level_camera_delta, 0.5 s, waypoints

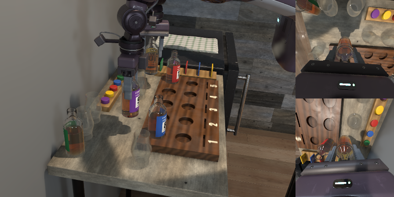R 32 406 1073, 0 100 0, -100 0 -3, 51. L -32 411 780, 0 100 0, 21 0 98, 50. Base. Camera 1414, 2 49 87, 100 -4 0

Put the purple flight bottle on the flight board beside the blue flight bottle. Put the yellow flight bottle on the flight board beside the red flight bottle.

R528499472500566500490 L543496540500504500490
